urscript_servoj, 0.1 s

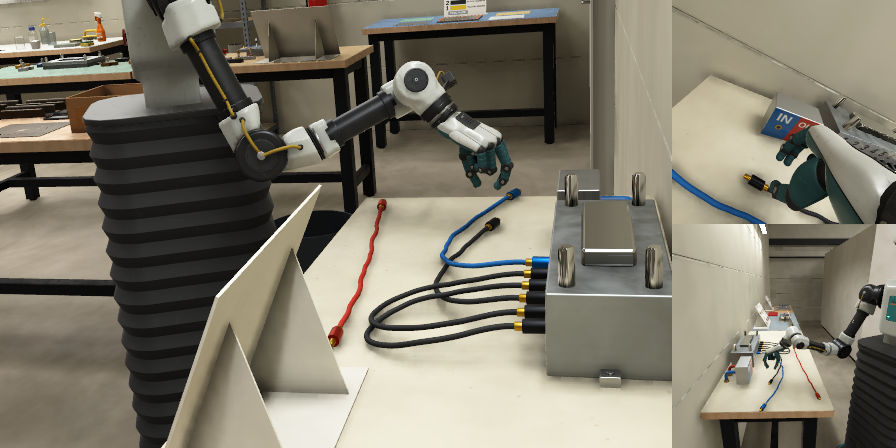R joints 15 12 98 -9 -77 44, 525 -352 98, 14 8 -99, 75 -66 6, 28, tips 15 25 124, 23 68 125, 7 68 126, -10 40 66, -22 39 60. Torso joints 447. Base. Camera 38 -1865 521, 13 95 -29, 98 -16 -9
servoj([0.2642, 0.2077, 1.7027, -0.1573, -1.3416, 0.7661])
rq_move(182)
set_thumb([0.015, 0.025, 0.124])
set_index([0.023, 0.068, 0.125])
set_middle([0.007, 0.068, 0.126])
set_ring([-0.010, 0.040, 0.066])
set_little([-0.022, 0.039, 0.060])
set_torso([0.447])
set_base([0.000, 0.000, 0.0000])

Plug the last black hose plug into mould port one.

servoj([0.2350, 0.1917, 1.6161, -0.1857, -1.2299, 0.8001])
rq_move(181)
set_middle([0.006, 0.069, 0.125])
set_little([-0.021, 0.039, 0.059])
set_base([0.000, 0.000, 0.0003])
